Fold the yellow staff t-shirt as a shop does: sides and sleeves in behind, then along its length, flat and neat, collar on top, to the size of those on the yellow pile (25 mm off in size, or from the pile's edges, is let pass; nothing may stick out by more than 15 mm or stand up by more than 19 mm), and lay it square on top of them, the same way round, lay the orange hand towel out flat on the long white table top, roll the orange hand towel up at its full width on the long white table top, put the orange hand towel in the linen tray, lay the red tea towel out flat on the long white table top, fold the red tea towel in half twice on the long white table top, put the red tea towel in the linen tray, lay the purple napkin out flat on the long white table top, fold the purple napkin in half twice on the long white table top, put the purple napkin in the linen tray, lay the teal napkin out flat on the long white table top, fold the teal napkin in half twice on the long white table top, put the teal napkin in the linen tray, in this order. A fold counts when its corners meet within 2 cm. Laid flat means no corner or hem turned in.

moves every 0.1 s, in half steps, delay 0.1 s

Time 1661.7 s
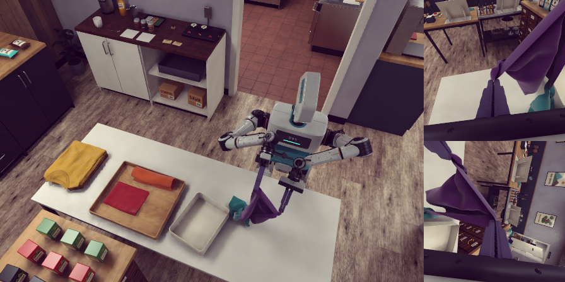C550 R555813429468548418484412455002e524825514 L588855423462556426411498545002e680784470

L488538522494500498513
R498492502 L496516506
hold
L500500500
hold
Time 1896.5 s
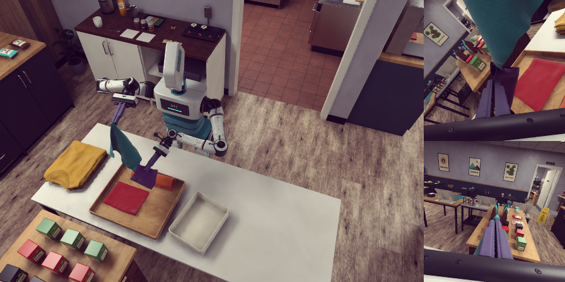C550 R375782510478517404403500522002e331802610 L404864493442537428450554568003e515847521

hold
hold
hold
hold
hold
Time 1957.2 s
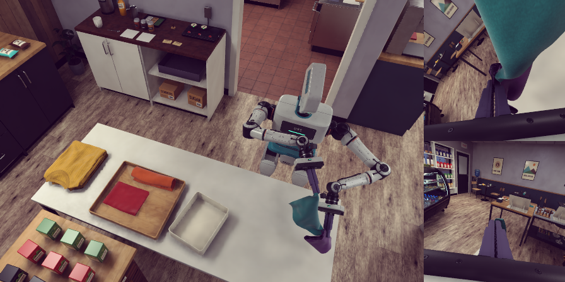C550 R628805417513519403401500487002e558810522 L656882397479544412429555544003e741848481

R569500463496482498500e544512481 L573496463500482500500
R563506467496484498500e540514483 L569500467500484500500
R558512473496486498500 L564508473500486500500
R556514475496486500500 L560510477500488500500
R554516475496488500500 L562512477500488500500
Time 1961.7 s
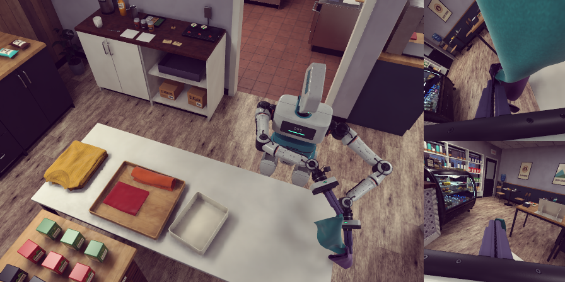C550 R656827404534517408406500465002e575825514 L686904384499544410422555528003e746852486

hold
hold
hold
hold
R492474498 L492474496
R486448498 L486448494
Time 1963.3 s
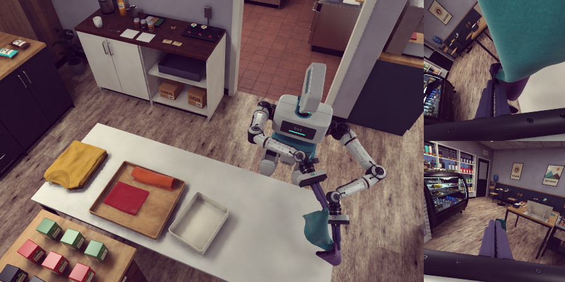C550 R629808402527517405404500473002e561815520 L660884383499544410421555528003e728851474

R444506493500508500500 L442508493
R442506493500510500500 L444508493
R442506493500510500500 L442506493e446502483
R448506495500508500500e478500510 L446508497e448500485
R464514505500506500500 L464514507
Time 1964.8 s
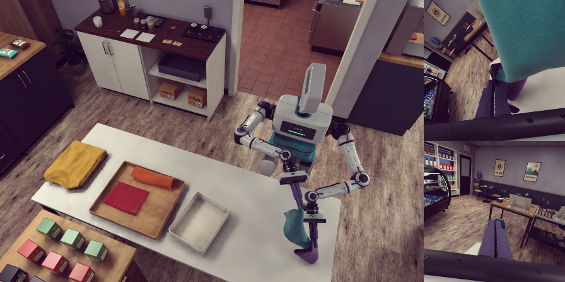C550 R608822411512517402401500488002e543825526 L638899392499544410422555528003e712860471

R494522524502504502500 L494522522
R496516514 L496514514
R498506504500500500500
hold
hold
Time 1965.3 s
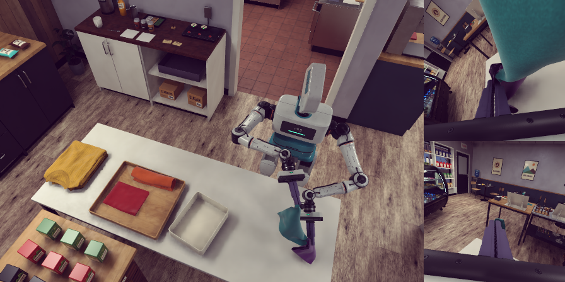C550 R607826415511517402401500489002e541826527 L637903396499544410422555528003e711862472

hold
hold
hold
L500500500
hold
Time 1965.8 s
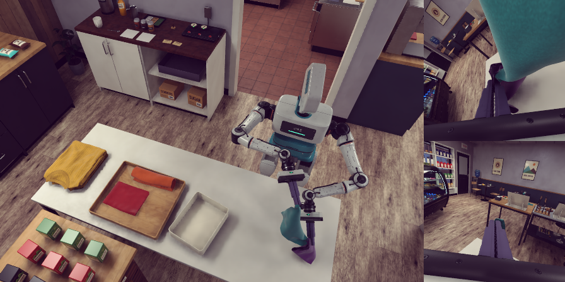C550 R607826415511517402401500489002e541826527 L637903395499544410422555528003e711862472

hold
hold
hold
hold
hold
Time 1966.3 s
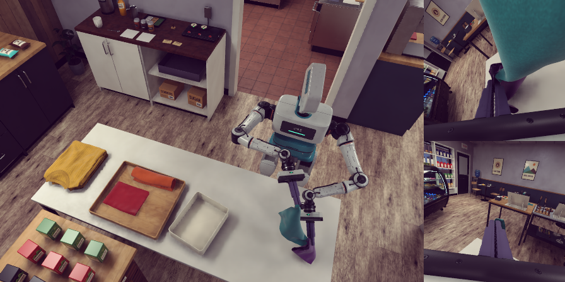C550 R607826415511517402401500489002e541826527 L637903395499544410422555528003e711862472

hold
hold
hold
hold
hold
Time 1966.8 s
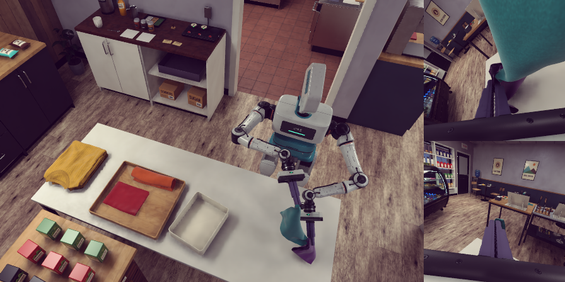C550 R607826415511517402401500489002e541826527 L637903396499544410422555528003e711862472

hold
hold
hold
hold
hold
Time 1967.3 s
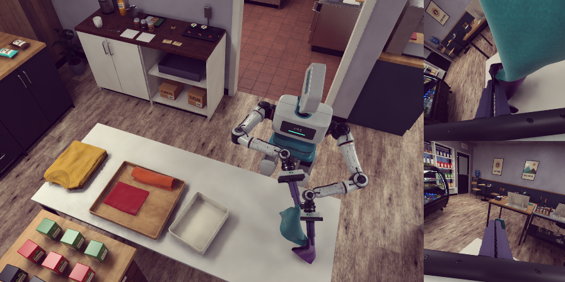C550 R607826415511517402401500489002e541826527 L637903396499544410422555528003e711862472

hold
hold
R496502504500502500500 L496500504500508488500
R490504510502504500500 L492500508500516478500
R488506512502506500500 L490502508498518474500e502482494
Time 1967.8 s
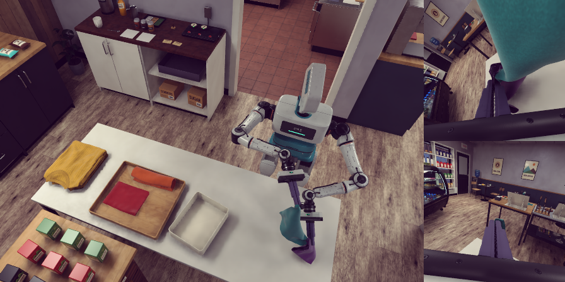C550 R606827416510518402401500490002e540826528 L637903396498544410426560531003e712861472

R488506512502506500500 L490502508498518474500
R488508510502504500500 L490500508500518474500
R488506512502504500500 L490502510500518474500
R488506512502506500500 L490502508500520476500
R488506512502506500500 L490502508500520476500
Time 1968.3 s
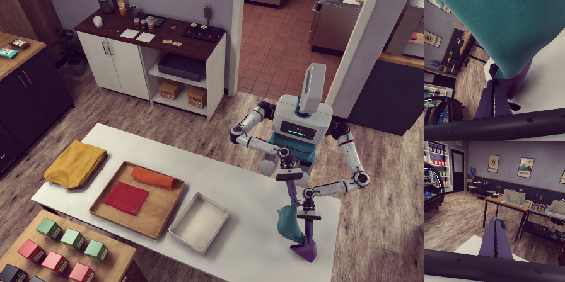C550 R603828419505520402400500495002e539826529 L634903399493543410450576541003e712857471

R488508512502504500500 L492504510500518474500
R488512512502504500500 L490506510500518474500
R488514514500504500500 L488506508500518474500
R488514514500506500500 L488508508498518474500
R490514514 L488508510498520476500
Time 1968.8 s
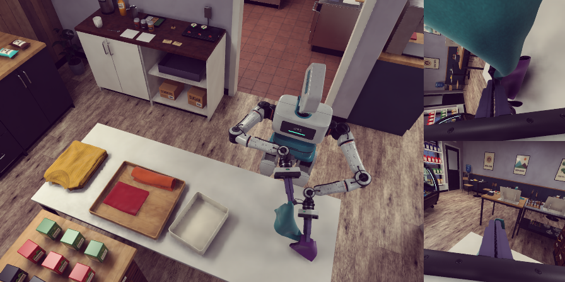C550 R600831423501520402400500499002e537828530 L632905401488545412478586547003e712854470

R488514514500504500500 L490508512500520476500
R488512514500506500500 L490508512500518474500e496480496
R488512512 L490506510500516476500
R494508508 L494504504500510486500
R498504504500502500500
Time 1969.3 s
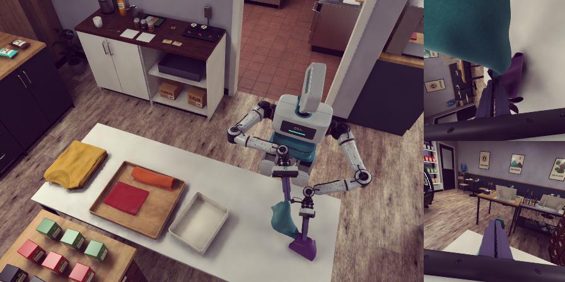C550 R597835426497521402400500503002e535830532 L630907404483547414505588547003e711850469

L500500500
R502500500 L500500500500500500500
hold
L500500500
hold
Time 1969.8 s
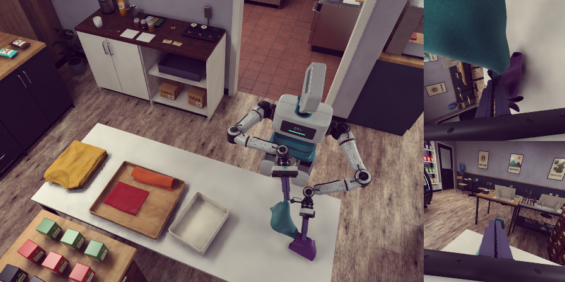C550 R597835427497521402400500504002e535830532 L630907404483548414506588547003e711851469

hold
hold
hold
hold
hold
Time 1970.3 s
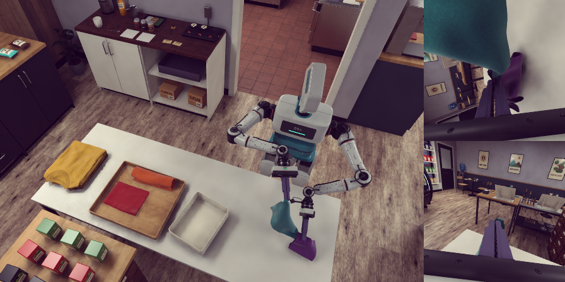C550 R597835427497521402400500503002e535830532 L630907404483548414506588547003e711850469

hold
hold
hold
hold
hold
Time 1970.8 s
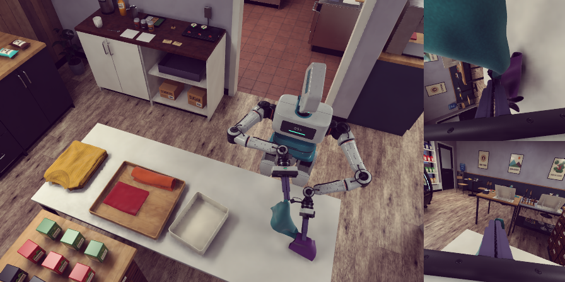C550 R597835427497521402400500503002e535830532 L630907404483548414506588547003e711850469

hold
hold
hold
hold
hold
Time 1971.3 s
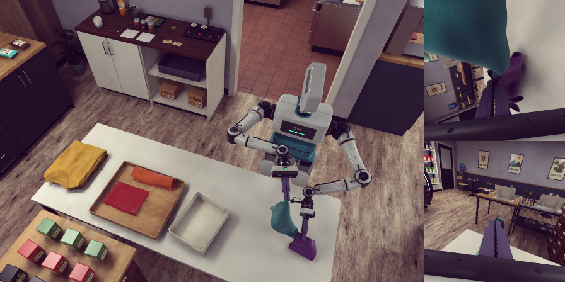C550 R597835427497521402400500503002e535830532 L630907404483548414506588547003e711850469

hold
hold
hold
hold
R502500498 L502500500e504508500
R510500492500498500500 L510498492
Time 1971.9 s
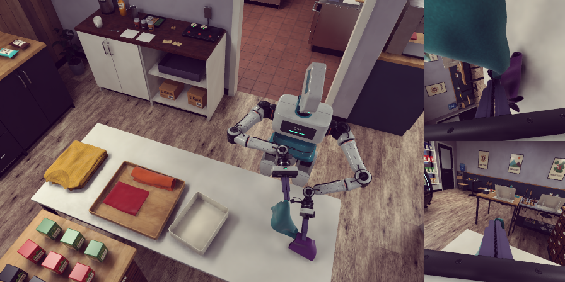C550 R597835427497521402400500503002e535830532 L630907404483548414506588547003e712851469

R520498484 L520496484
R524494480500498500500 L526494480
R526496482500496502500 L528496482
R526496482 L526494482
R522498484500498500500 L520496484
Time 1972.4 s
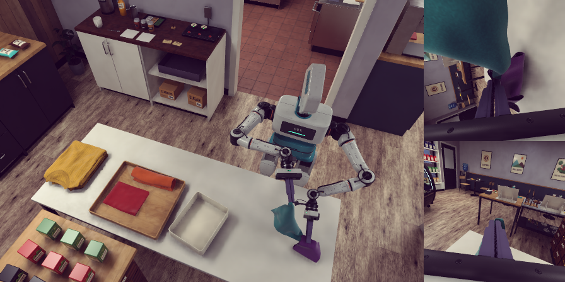C550 R603834422499521402400499501002e540830527 L636905399483548414506588547003e717850470

R506504494 L506504492500502496500
R490512506 L490510504498506494500
R480514510498502500500 L480512512496508494500
R480514510498504500500 L480514512498508494500
R482514510500504500500 L482514510498506492500
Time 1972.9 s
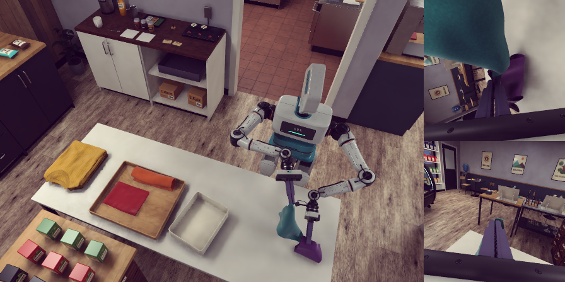C550 R601837422498520402400500502002e539832528 L634908400481547414513588545003e716851470

R482514510502504500500e486500510 L482514510498506492500
R480516512e488500510 L480516514498508494500
R480516514500504500500e484506512 L480516514498508494500e486504496
R480516514 L480518516498506494500e482500496
R478516516500504500500 L480514514496506494500
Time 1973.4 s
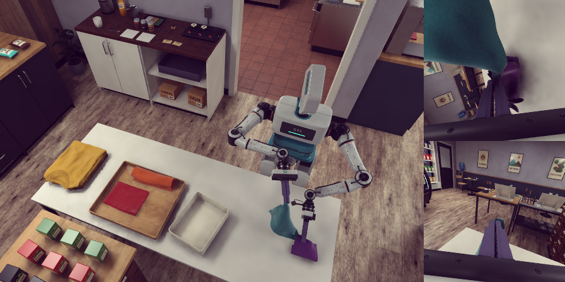C550 R596841426496521402400500504002e535834531 L629912403478546414521588542003e712852469

R478518516500504500500 L480518516498506492500
R482516514500504500500 L482514514498506494500
R488508508 L488510510498504496500
R496502502
hold
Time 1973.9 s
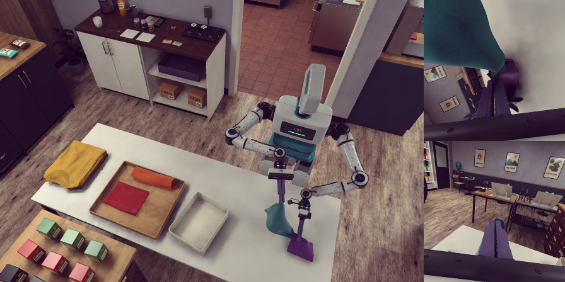C550 R592844429493521402400500507002e532836534 L625915406477545414527588539003e709854469

hold
hold
hold
hold
hold
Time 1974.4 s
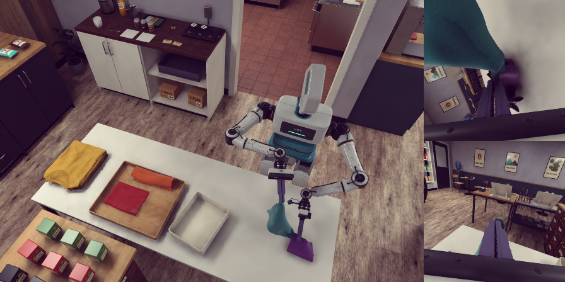C550 R592844429493521402400500507002e532836534 L625915406477546414527588539003e709854469

hold
hold
hold
hold
hold
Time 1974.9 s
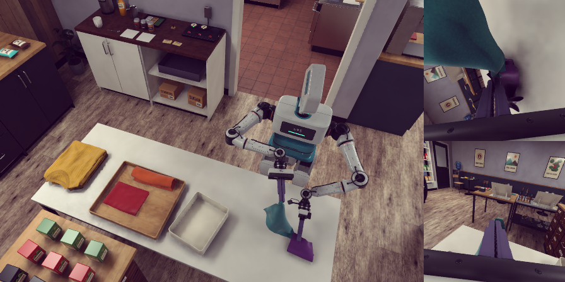C550 R592844429493521402400500507002e532836534 L625915406477545414527588539003e709854469

hold
hold
hold
hold
hold
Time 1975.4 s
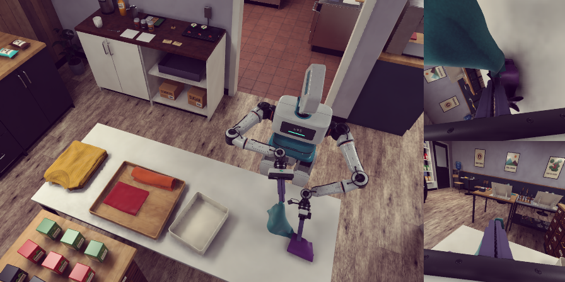C550 R592844429493521402400500507002e532836534 L625915406477545414527588539003e709854469

hold
hold
hold
hold
hold
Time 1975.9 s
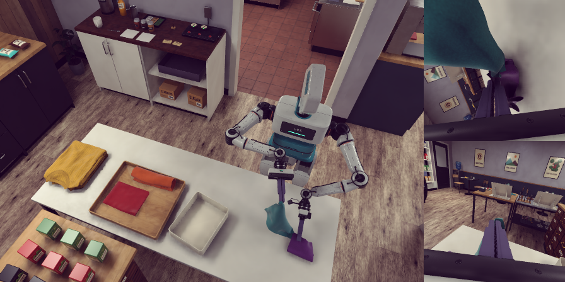C550 R592844429493521402400500507002e532836534 L625915406477545414527588539003e709854469

hold
hold
hold
hold
hold
